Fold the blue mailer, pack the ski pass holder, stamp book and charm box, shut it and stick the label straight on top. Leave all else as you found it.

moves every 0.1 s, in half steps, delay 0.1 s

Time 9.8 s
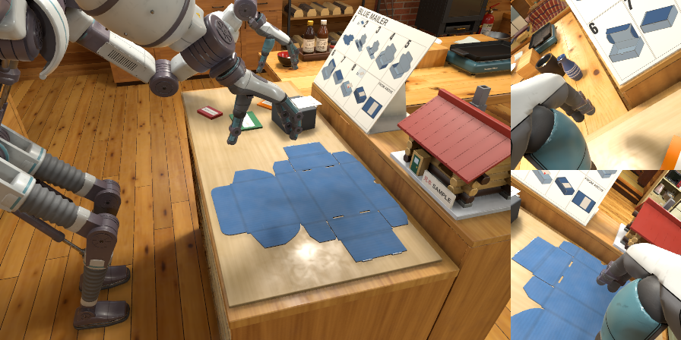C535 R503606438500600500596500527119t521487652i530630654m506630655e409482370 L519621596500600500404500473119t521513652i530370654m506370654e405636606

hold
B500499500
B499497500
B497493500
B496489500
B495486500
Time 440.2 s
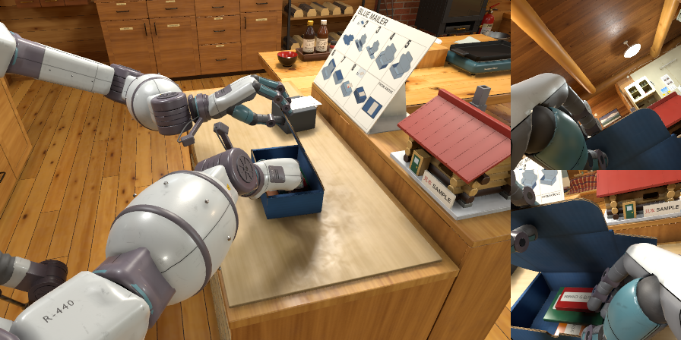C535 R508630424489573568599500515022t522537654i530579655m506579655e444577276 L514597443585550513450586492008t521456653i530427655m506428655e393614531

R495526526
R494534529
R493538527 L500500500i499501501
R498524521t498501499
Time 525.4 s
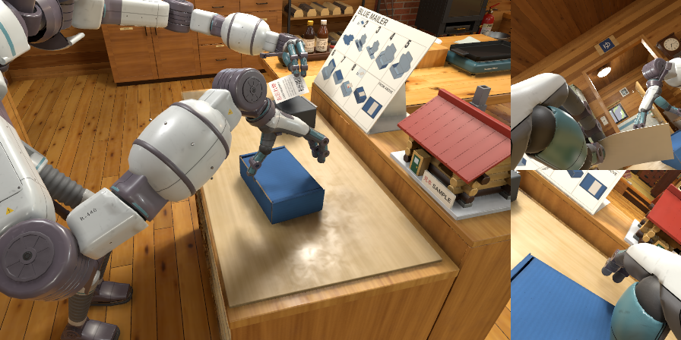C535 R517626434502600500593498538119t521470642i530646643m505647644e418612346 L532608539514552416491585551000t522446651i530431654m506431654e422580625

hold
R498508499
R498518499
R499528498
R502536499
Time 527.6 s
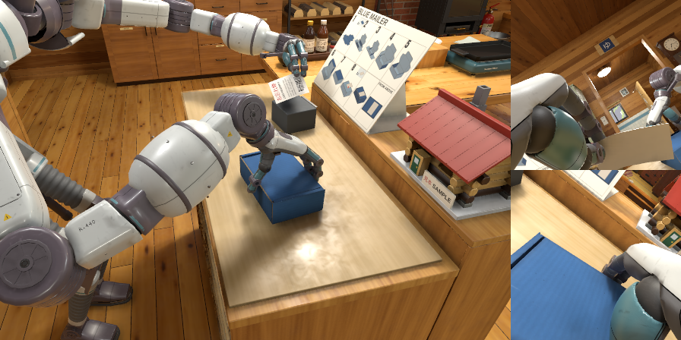C535 R517639435502600500593498538119t521471642i530635650m506635652e414616346 L533608539514552416491585551000t522446651i530431654m506431654e422580625

Rm500495502
Rm500495501
Rm500495500
Ri500498500m500499500
Rt500503502i500496502m500499501 Lt499490496
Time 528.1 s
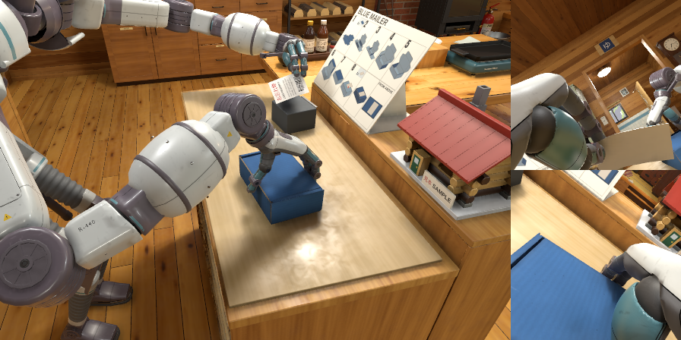C535 R517639435502600500593498538119t521470642i530636650m506629654e414616346 L533608539514552416491585551000t522446651i530431654m506431654e422580625

Rt500506503i500494502m500498501
Rt500508504i500494503m500496501
Ri500494502
Ri500494502m500495500
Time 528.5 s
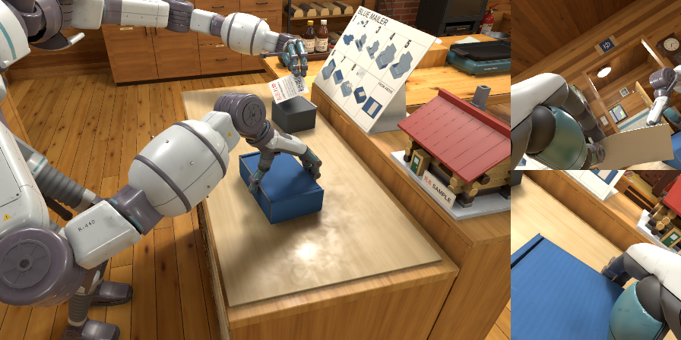C535 R517639435502600500593498538119t521475644i530633652m506629655e414616346 L532608539514552416491585551000t522447651i530431654m506431654e422580625

Ri500492502
Ri500493502m500495500
hold
hold
R501500496500498500500
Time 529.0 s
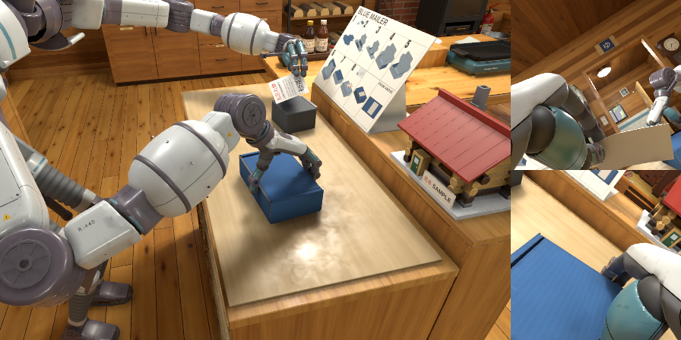C535 R517639435502600500592498538119t521475645i530631652m506628654e414616346 L533608539514552416491585551000t522447651i530431654m506431654e422580625

R501500489500494500500
R501500481500490500500
R501500475500488500500
R502500470500486500500
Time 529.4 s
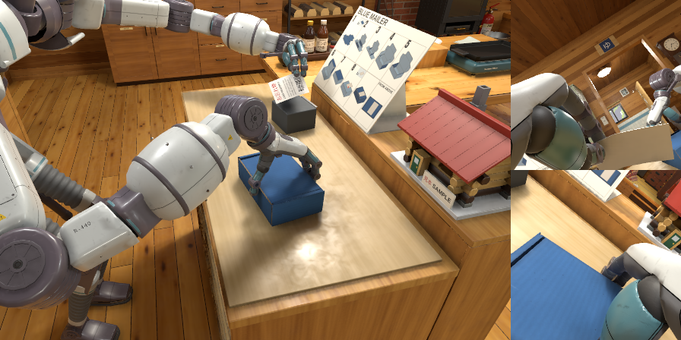C535 R517639432502600500590498544119t522475645i530631652m506627654e412614343 L533608539514552416491586551000t522447651i530431654m506431654e422580626

R500500473500486500500
R500500473500486500500t498503501i500495502
R501498475500486500500
R501500475501486502500
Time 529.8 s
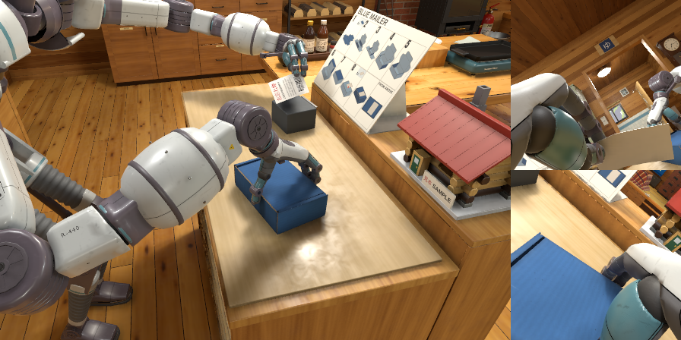C535 R517639427502600501586498552119t522475645i530632652m506627654e410612340 L533608539514552416491586551000t521447651i530431654m506431654e422580625

R502502472501486502500
R502502472500486500500
R502502472500488500500
R502502472500488500500
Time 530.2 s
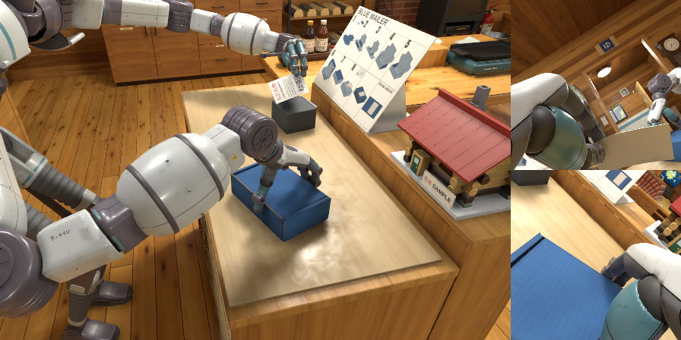C535 R517639421502600501580498560119t522475645i530632652m506627654e408609337 L532608539514552416491586551000t521447651i530431654m506431654e422580625

R504500472500488500500
R501500477500488500500
R501500483500492500500
hold
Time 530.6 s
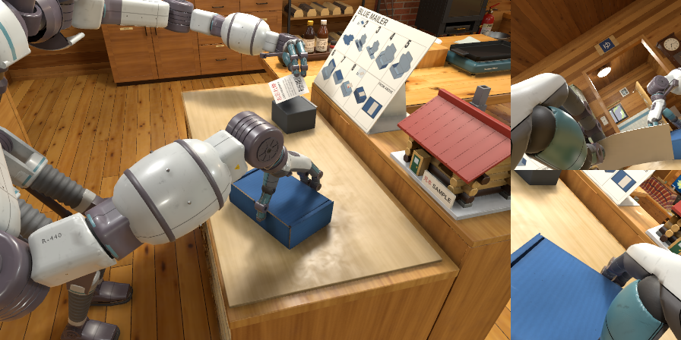C535 R518639416502600501574498567119t522475645i530632652m506627654e407607335 L533608539514552416491585551000t521447651i530431654m506431654e422580625

hold
R500500500
hold
Rt503501501i500495502
Rt498501500i500498500m500499500 Lt500491497m500506497
Rt499500500i500500499m500501500
Rt499500499i500501499
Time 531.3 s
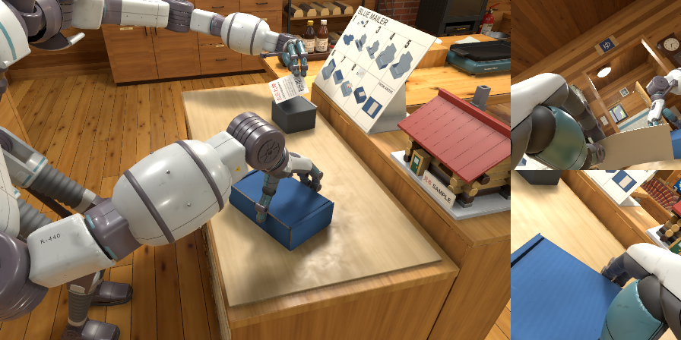C535 R518639415502600501574498567119t522475645i530632652m506628654e406607335 L533608539514552416491585551000t522447652i530431654m506431654e422580625

Rt500499499m500501500
Rt499498499i500502500m500501500
Rt499496498i500503498m500503499
Rt496492496i500509494m500509496
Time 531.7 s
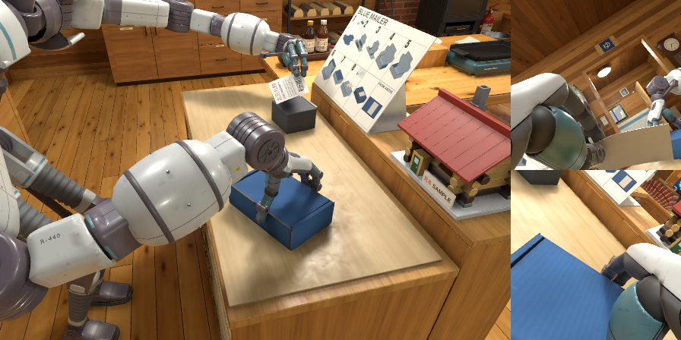C535 R518639415502600501574498567119t522473644i530635651m506630654e406607335 L532608539514552416491585551000t521447652i530431654m506431654e422580625

Rt498489493i500511492m500513492
Rt501491492i500513491m500515489
Ri500509493
Rt502500498m500509493
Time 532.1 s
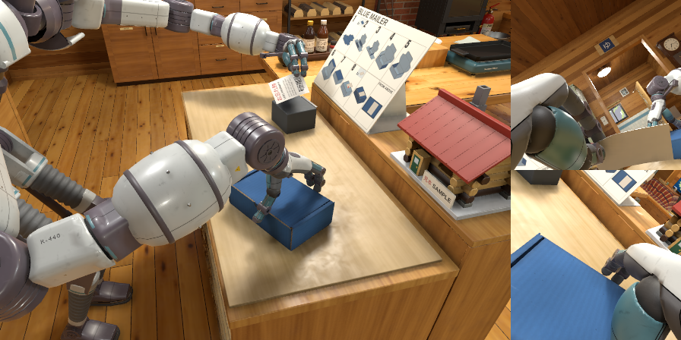C535 R518639415502600501574498567119t520461636i530647642m506644645e406607335 L533608539514552416491585551000t521447652i530431654m506431654e422580625

Rt501502501
hold
R500498500
R500484500t500502501
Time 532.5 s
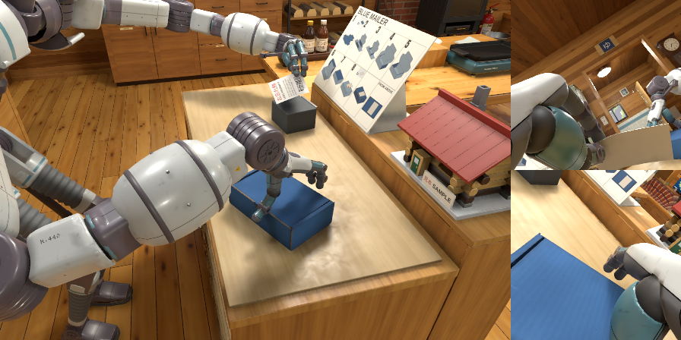C535 R518639415502600501574498567119t522462635i530650639m505651640e406607335 L532608539514552416491585551000t521447652i530431654m506431654e422580625

R500466500
R499454498t500501501
R499450496t500500502
R499452496
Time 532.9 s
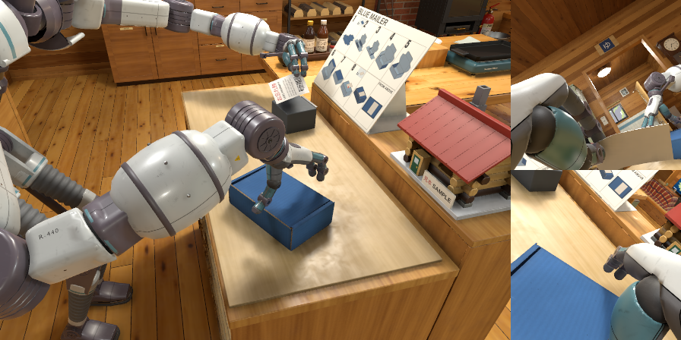C535 R518630415502600501574498567119t522463637i530650639m505651640e408604334 L532608539514552416491586551000t521447652i530431654m506431654e422580625

R500460500t499501502
R500476500
hold
R500500500
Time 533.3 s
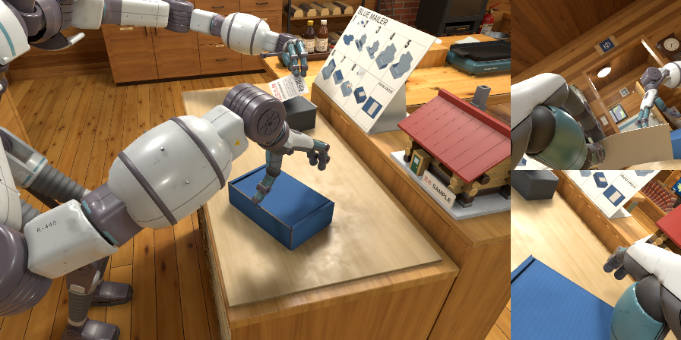C535 R518625415502600501574498567119t521464639i530650639m505651640e409602334 L533608539514552416491585551000t521447652i530431654m506431654e422580625

hold
R498498499t500501501i500500501m500499502 L499498498499500498500
R491494492502502499500t500505503i500496504m500495505e488490487 L497494484498500494500
R485488484505504494500t500508505i500492507m500492507 L493488464499500490500e502496499
R475484472508508491500t500511506i500489508m500490507 L488482445500502485500
R466482464509510489500i500489508m500489507 L484476432499502482500
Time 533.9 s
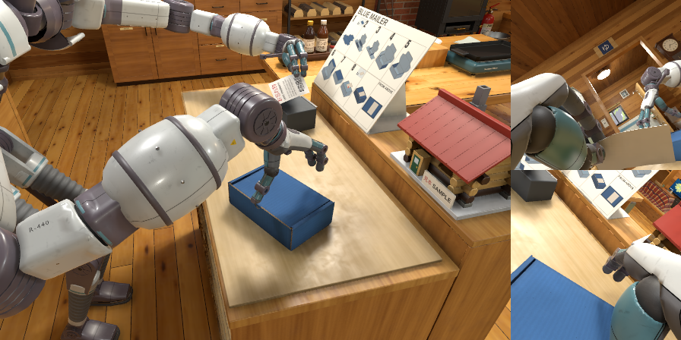C535 R516623414503600502575496566119t521468642i530647642m505647644e407601331 L532607536516551415494586551000t521447652i530431654m506431654e422580625

R463482461511510486500i500489507m500489507 L483480428498500480500
R464486463511510486500t501503502i500489506m500488506 L485478429498500478500
R467494466511512486500t501504503i500488505m500488504 L484480427498502478500
R470500469511512486500t500507504i500488503m500489501 L486482425498502478500
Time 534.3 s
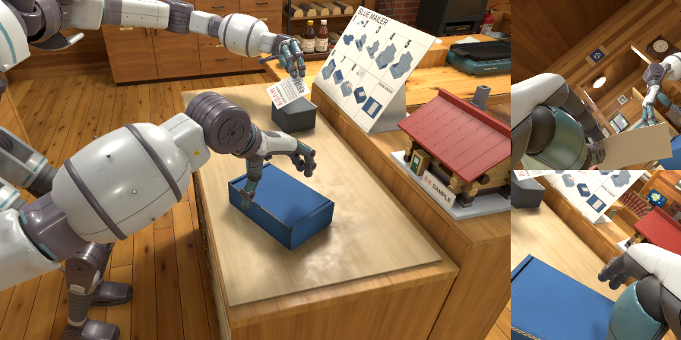C535 R509620406513599509579484560119t521477647i530634652m506633653e392596322 L529602521523547415507586550000t521447652i530431654m506431654e422582624

R471504471511510486500t500508504i500489501m500489500 L483490424498500478500
R471504471510510484500t500509504i500491500m500489500 L482494426498500478500e512516486
R469504472510510484500t500510503i500492500m500489500 L481498424498502480500
R467504472508510485500t500511502i500491500m500489500 L481498424498502480500
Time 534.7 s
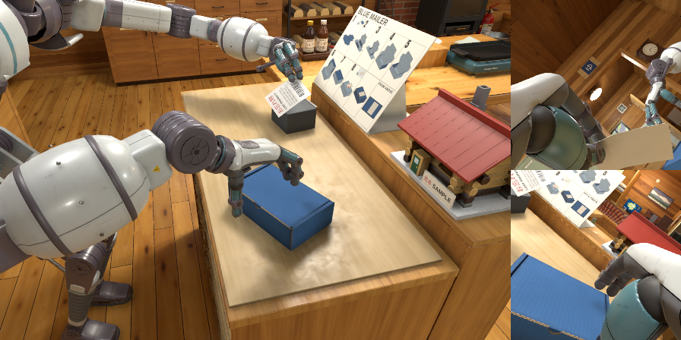C535 R503620400526595515581470550111t521487652i530618655m506617654e372585313 L526599504530542414523584549000t521447652i530431654m506431654e426586620

R468506470508510485500i500490500m500489500 L483500424498500480500
R472510471508510485500t500508500i500489500m500489500e448398474 L483502424499500482500
R478510475509508487500t500508500i500489500m500489500e465404481 L488502439497500484500
R482508482505506490500t500510500i500489500m500489500e480424489 L493502454498502488500
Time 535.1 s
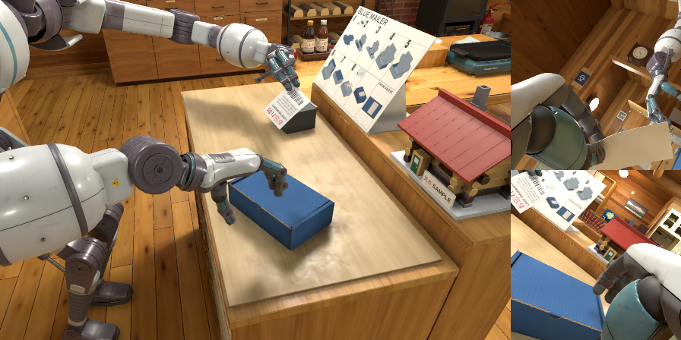C535 R498621394536592518581460543089t521497653i530607655m506605654e363572309 L523599489534537414533581548000t521447652i530431654m506431654e428590616

R485512486504506493500t500511500i500489500m500489500e492436494 L494508466500500492500
R488508487504506493500t500511500i500489500m500489500e499430496 L496500466500500492500
R486510489505504494500t500511500i500489500m500489500e501438498 L491504457498500488500
R486506489505504494500t500511500i500495500m500495500 L489500443497502484500
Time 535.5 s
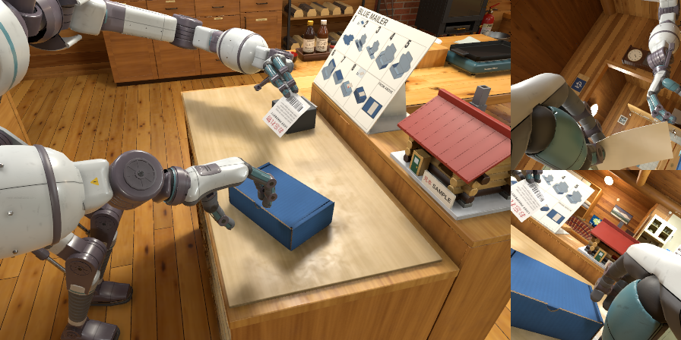C535 R495623391543588519580453538062t521510654i530593655m506591654e361556307 L521600481537534413540579547000t521447652i530431654m506431654e431594613

R489506491t500511500i500495500m500495500 L486504431499502482500
R494502493t500511500i500496500m500498500 L486502427499500482500
Rt500511500 L484502425499500482500
Rt500501500m500499500 L484502425499500482500
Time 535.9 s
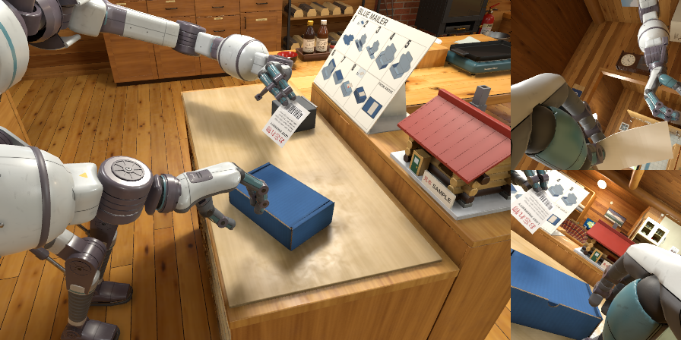C535 R493623389545587520579450536041t521523654i530585655m506584655e360549307 L519600467540528413550574546000t521447652i530431654m506431654e435598606

Rt500504499i500496499m500498499 L484502427498500480500
Rt500502500i500499500m500499500 L482504426498502480500
Rt500502500 L482504426499502482500
Rt500504500i500499500 L482502426499500484500
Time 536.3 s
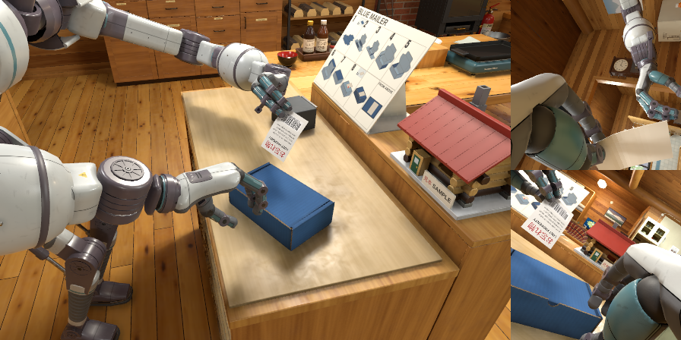C535 R492623389545587520579451536033t522529653i530582654m506582654e360549307 L516600452543521412560566545000t521447652i530431654m506431654e439604596

Rt500502500i500501500m500501500 L483506428499500484500
Rt500503500 L483516428500500485500e520518454
L484524427500500487500
L487528429499500490500
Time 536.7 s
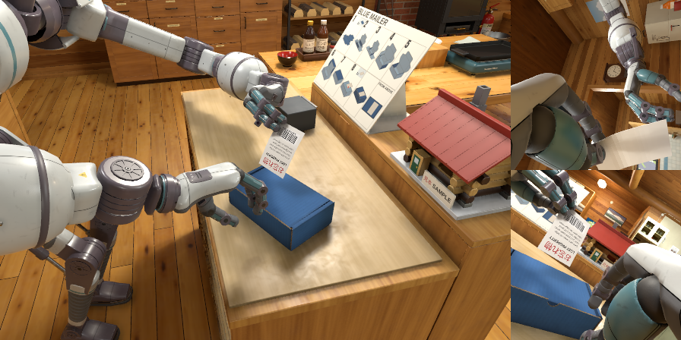C535 R492623389545587520579451536031t522531653i530583655m506583654e360549307 L512601436545515412568559544000t521447652i530431654m506431654e443609586

L492526438500500492500
L492520452500500494500
L496510472500500494500
hold
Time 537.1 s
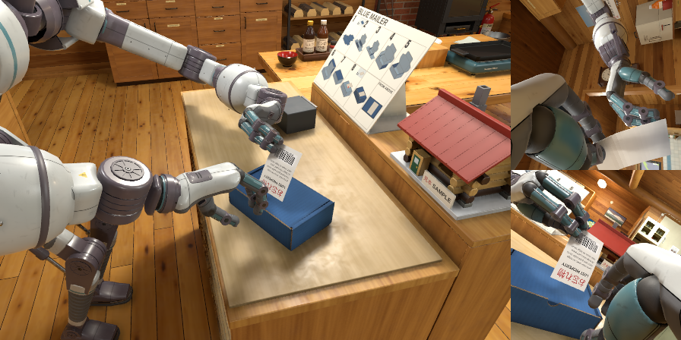C535 R493623389545587520579451536031t522532653i530583655m506583654e360549307 L510606423545512412571555544000t521447652i530431654m506431654e445613576

L499500498
hold
hold
L500506500499502502500
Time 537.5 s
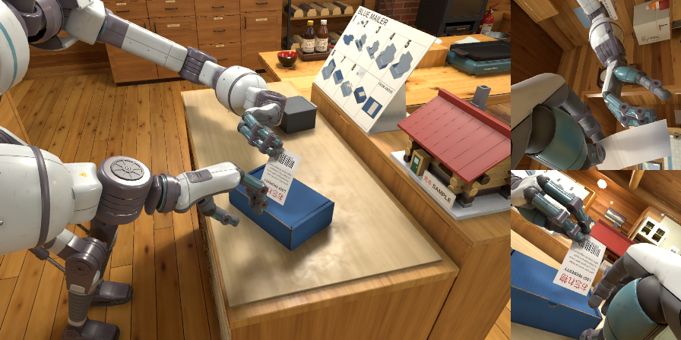C535 R492623389545587520579451536031t522532653i530583655m506583654e360549307 L510607422545511412572554544000t521447652i530431654m506431654e445614575

L498510501
L498514499498502501500
L499516498498504501500
L499520498496504501500
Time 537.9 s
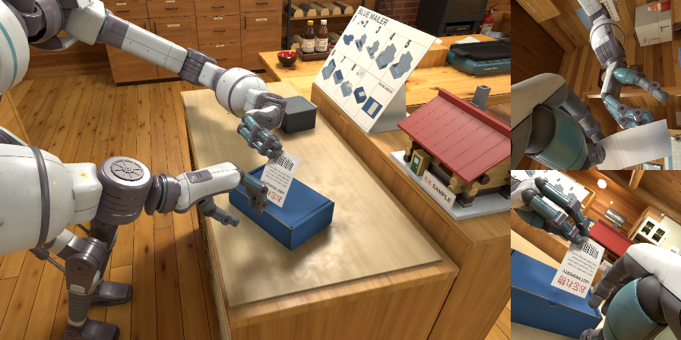C535 R493623389545587520579451536031t522532653i530583655m506583654e360549307 L509609422544510411572555542000t521447652i530431654m506431654e445616574

L499520498496504501500
L497516497
L499508498498502501500
L500504500
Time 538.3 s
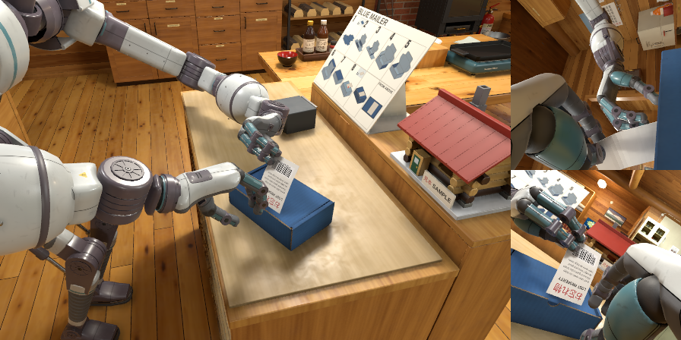C535 R493623389545587520579451536031t522532653i530583655m506583654e360549307 L509612421542509410573556539000t521447652i530431654m506431654e444618572

hold
hold
hold
L500502500499502498500
L501504502499504498500
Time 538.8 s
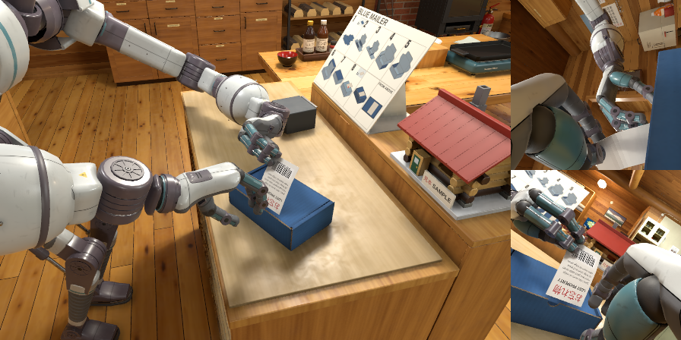C535 R493623389545587520579451536031t522532653i530583655m506583654e360549307 L509613421541508409573556538000t521447652i530431654m506431654e444618572

L504506505498506499500
L507508508498506499500
L509508508501504496500
L508506506505500494500
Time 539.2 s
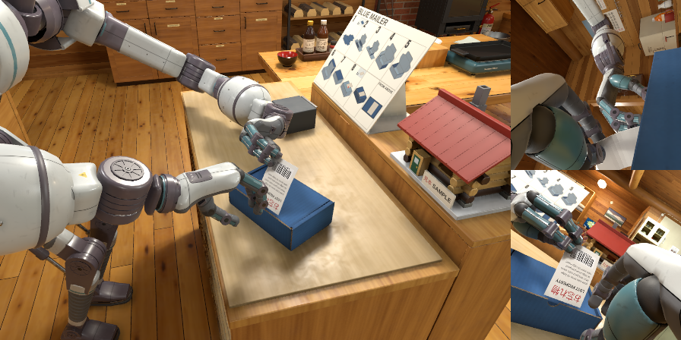C535 R492623389545587520579451536031t522532653i530583655m506583654e360549307 L509614422538507408575556535000t521447652i530431654m506431654e444619571

L508506506505500494500
L509506508505500494500
L509508508507500494500
L509508508507500494500
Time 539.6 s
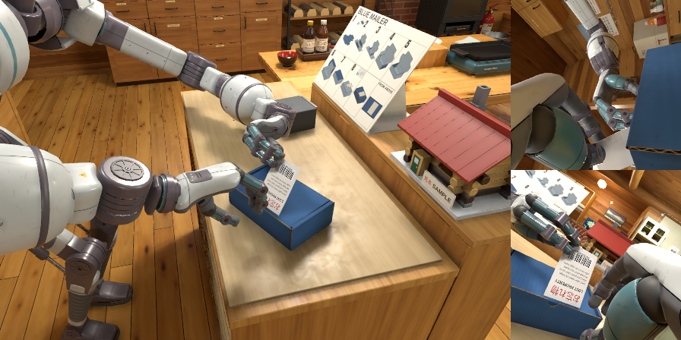C535 R492623389545587520579451536031t522532653i530583655m506583654e360549307 L511615424538507408578552536000t521447652i530431654m506431654e445617571

L506508507507500494500
L506508507507500494500
L508508506507500494500t500490496m500504498
L508508506505500494500
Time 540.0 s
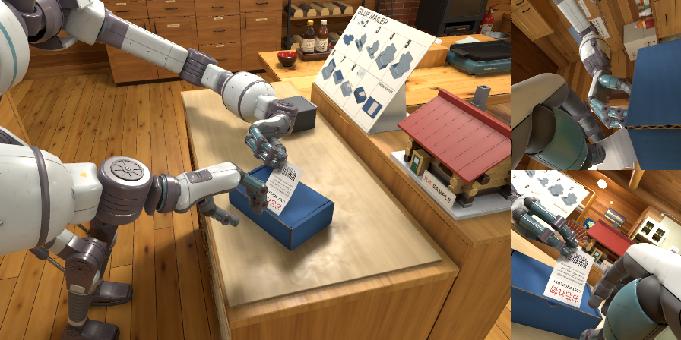C535 R493623389545587520579451536031t522532653i530583655m506583654e360549307 L513617425538510408580546538000t521447652i530431654m506432654e446614572

L506508505505500494500
L505508503
hold
hold
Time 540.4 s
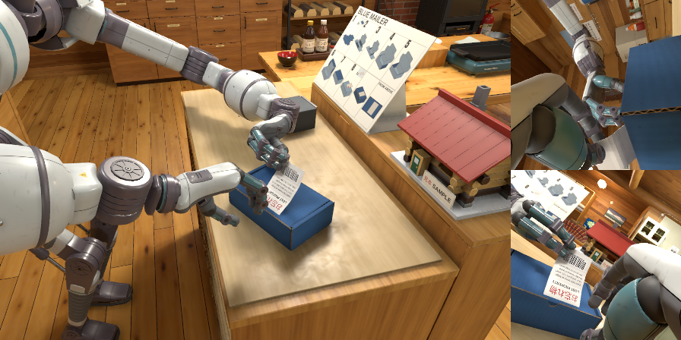C535 R493623389545587520579451536031t522532653i530583655m506583654e360549307 L514619426539511408581542540000t521447652i530431654m506431654e447613573

hold
L500502500501500498500
L500504500503500497500
L502506499505500494500
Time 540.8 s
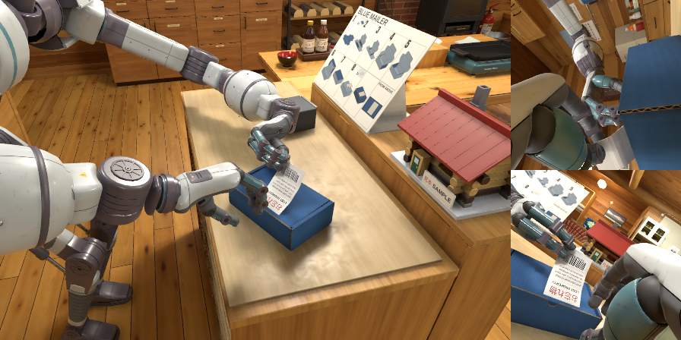C535 R492623389545587520579451536031t522532653i530583655m506583654e360549307 L514619426539511409582542540000t521447652i530431654m506431654e447613573

L502508499507500494500
L502508501507500494500
L502508501507500494500
L502510499506500492500
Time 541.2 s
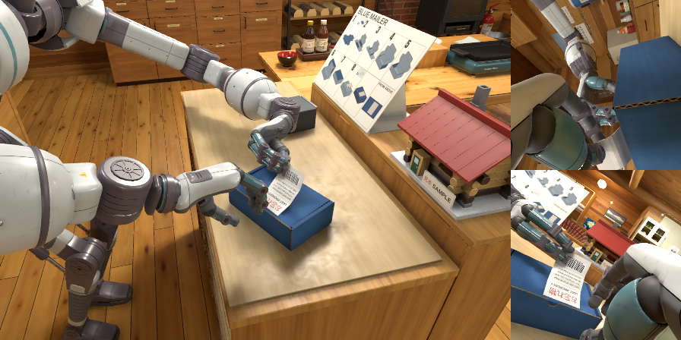C535 R493623389545587520579451536031t522532653i530583655m506583654e360549307 L515621426539514409584536541000t521447652i530431654m506431654e448610573

L500510500508500491500
L500508500508500493500
L502506501507500494500
L502506501505500494500
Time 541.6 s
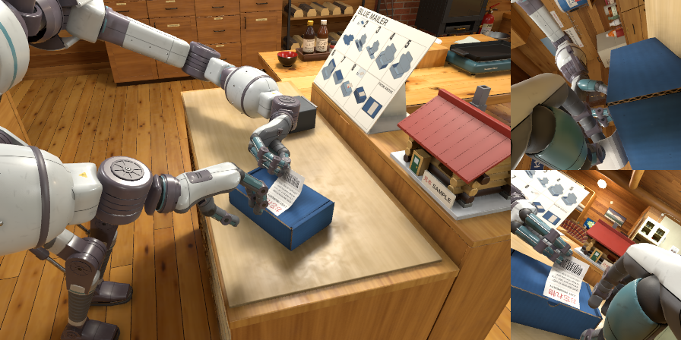C535 R493623389545587520579451536031t522532653i530583655m506583654e360549307 L515623426540516410585529543000t521447652i530431654m506431654e449608574

hold
L500502500
L500502500502500499500
hold
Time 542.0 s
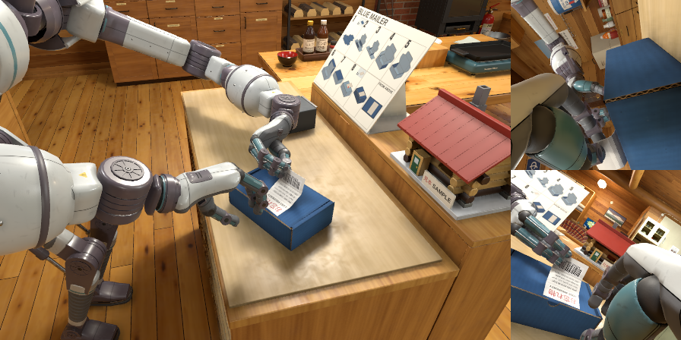C535 R493623389545587520579451536031t522532653i530583655m506583654e360549307 L515624426541516410586527544000t521447652i530431654m506431654e450608574

hold
R502502508498498501500
R507502515497494503500 L498500501
R508502514497494505500 L498500499500498500500
